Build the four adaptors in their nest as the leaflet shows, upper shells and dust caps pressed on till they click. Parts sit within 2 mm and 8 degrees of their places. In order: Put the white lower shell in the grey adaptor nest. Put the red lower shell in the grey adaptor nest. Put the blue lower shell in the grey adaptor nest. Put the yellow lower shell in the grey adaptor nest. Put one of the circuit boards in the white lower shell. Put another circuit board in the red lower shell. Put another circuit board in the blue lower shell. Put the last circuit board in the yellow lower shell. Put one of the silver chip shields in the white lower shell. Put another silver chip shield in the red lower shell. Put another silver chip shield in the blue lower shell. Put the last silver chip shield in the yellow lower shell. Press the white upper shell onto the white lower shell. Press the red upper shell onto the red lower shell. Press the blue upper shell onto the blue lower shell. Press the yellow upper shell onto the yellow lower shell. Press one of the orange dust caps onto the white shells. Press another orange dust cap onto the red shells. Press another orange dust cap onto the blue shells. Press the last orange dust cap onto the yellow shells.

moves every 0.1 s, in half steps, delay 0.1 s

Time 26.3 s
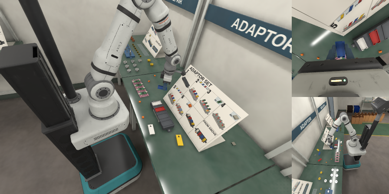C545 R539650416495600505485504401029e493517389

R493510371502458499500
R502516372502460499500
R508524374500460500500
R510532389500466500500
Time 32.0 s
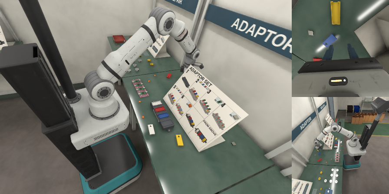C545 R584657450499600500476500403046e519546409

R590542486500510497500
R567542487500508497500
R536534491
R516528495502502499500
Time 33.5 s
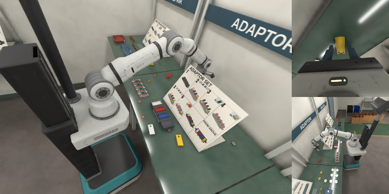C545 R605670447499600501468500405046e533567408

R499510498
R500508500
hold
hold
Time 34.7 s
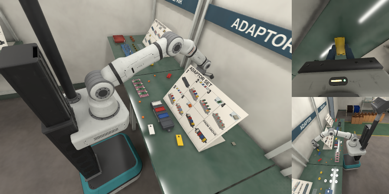C545 R604672447499600500467500405029e533568409

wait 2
R497484500
R488468502500498500500
R461454509500494500500
R429448514501490502500
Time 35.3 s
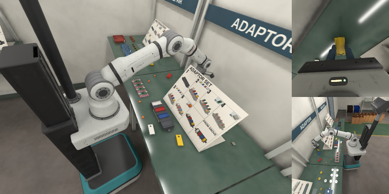C545 R604669447499600501468500405029e532565408

R403448517501486502500
R389454516501484502500
R384460512500484503500
R382462504500486503500
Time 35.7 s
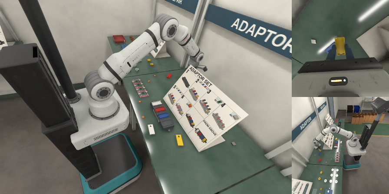C545 R585659450499600502477501403029e521547409

R381464487501486502500
R382468470503484503500
R388470452501484504500
R398474436500484503500
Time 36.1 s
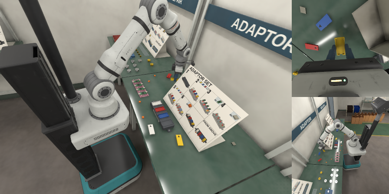C545 R560651448498600502488502401029e505531406

R413480416501484502500
R426486400501482502500
R445494388501484502500
R458500382500484503500
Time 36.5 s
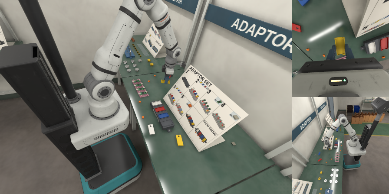C545 R541647432497600503500503400029e493518395

R473508378500484503500
R486512375501484502500
R498516375501484502500
R507518376500484500500
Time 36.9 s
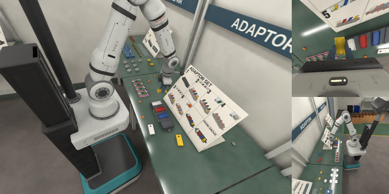C545 R535648407495600504512505401029e489513382

R513520376500484500500
R517522375500484500500
R522524379500486500500
R523528386500486500500
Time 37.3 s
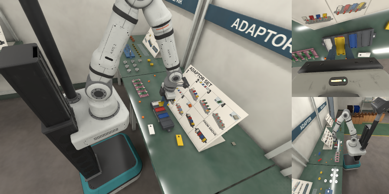C545 R536652381495600506523507403029e493513371

R520532404498488501500
R517534426498490501500
R511532457
R506528482499496498500
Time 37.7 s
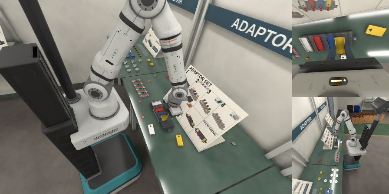C545 R540659361493600506532507405029e501517361

R503518495
R502510499500500500500
hold
R500502500
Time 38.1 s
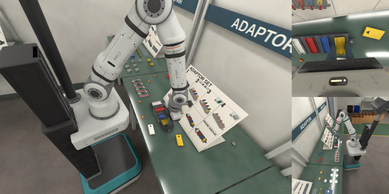C545 R541663358494600505533507406029e505520359

hold
hold
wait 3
R500504500
R500506500
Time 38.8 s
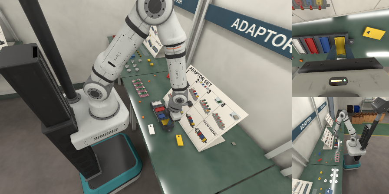C545 R541663358494600505533507406029e505520359

R500508500
R500506500
R502504499
R503502497499500498500
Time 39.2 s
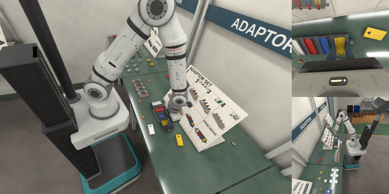C545 R541665358494600505533507406029e506521359

R503502497496500495500
R503502500495500494500
R502502499494500492500
R500502500492500494500
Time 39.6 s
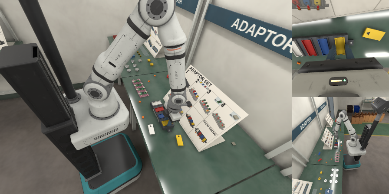C545 R541665358497600503533504406029e507521360

R500502500
R499502498499500498514
R499502498500500500508
R497502500500500500500
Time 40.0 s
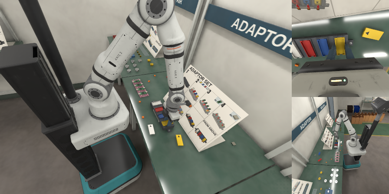C545 R541666358499600500533500406029e506520361

hold
R498502501
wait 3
R498488504
R493474511500500500492
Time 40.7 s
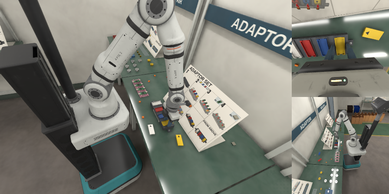C545 R541666358499600500533500406037e506520361

R479464538
R463464569
R450470597500498500500
R445476610
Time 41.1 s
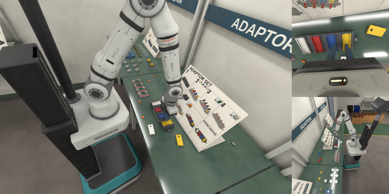C545 R537659366500600500533500406029e498516366

R443484614
R443490614
R447494615501498502500
R450498619
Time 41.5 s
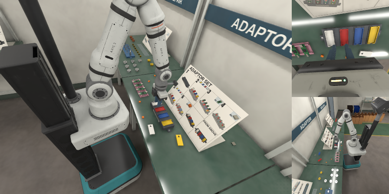C545 R525656389500600499534499406029e488512378

R454500620
R455502622
R458506622503498500500
R459510624
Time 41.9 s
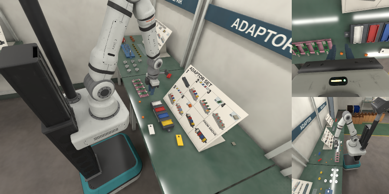C545 R515655414500600499535499406029e483513390

R458512622
R457514621
R454518618501498502500
R453524613
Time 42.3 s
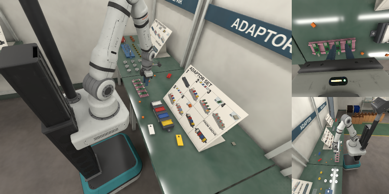C545 R507658439500600499536499407029e480517405

R456528598
R462530577
R477530547
R489528522
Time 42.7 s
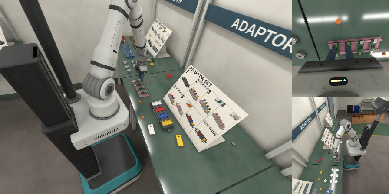C545 R498663460500600499536499407029e477524418

R498518507
R500510500
R500504500
hold
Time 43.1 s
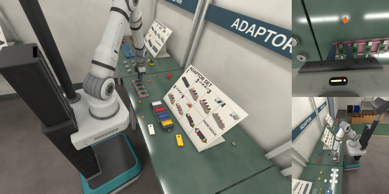C545 R496667463500600499536500407029e477527423

hold
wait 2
R502504499
R500506497501500502495
R500508497
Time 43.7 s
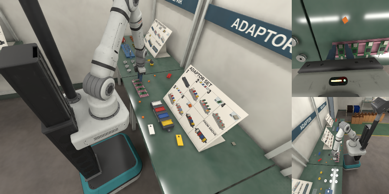C545 R496668462499600500536500407029e477527423

R499506498
R500504500
hold
R500500500500500500496
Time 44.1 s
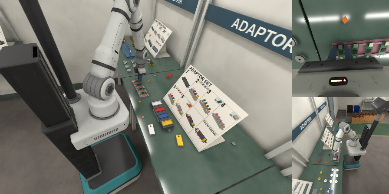C545 R496669462499600500536501407024e478528423

hold
R500500500500500500480
hold
hold
